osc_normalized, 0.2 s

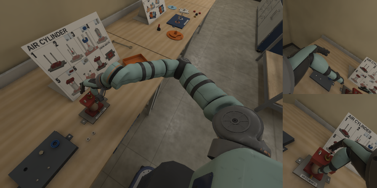R 570 -158 126, 12 23 -97, 99 0 13, 69, tips 13 -1 105, 17 80 107, 3 81 105. L 481 153 353, 52 -74 -43, -70 -66 28, 81, tips 13 10 103, 18 -89 104, 3 -89 105. Base. Camera 255 17 596, 24 -54 -81, -85 -52 10

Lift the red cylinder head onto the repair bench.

[-0.005, -0.003, -0.063, 0.001, 0.002, 0.015, -0.66, 0.000, 0.000, 0.000, 0.006, 0.005, 0.006, 0.000, 0.000, 0.000, 0.000, 0.000, 0.000, 0.000, 0.000, 0.000, -1.00, 0.000, 0.000, 0.000, 0.000, 0.000, 0.000, 0.000, 0.000, 0.000, 0.000, 0.000, 0.000]
